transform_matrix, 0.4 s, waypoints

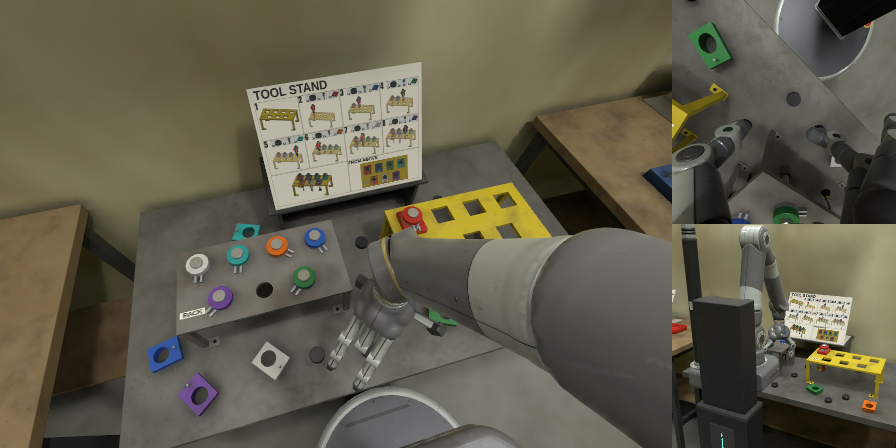R 375 15 174, 0 0 -100, -62 78 0, 76, tips 0 -60 176, 30 125 157, 0 39 169, -30 125 156. Base. Camera 222 151 839, 52 -14 -84, -27 -96 0
matrix: -0.783 -0.621 0.001 0.375 -0.621 0.783 0.000 0.015 -0.001 -0.001 -1.000 0.174; gripper: 0.076; thumb: 0.000 -0.060 0.176; index: 0.030 0.125 0.157; middle: 0.000 0.039 0.169; ring: -0.030 0.125 0.156
base: 0.000 0.000 0.000

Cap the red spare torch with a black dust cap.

matrix: -0.783 -0.622 0.001 0.356 -0.622 0.783 0.006 0.032 -0.005 0.004 -1.000 0.098; gripper: 0.056; thumb: 0.000 -0.044 0.168; index: 0.030 0.125 0.156; middle: 0.000 0.035 0.160
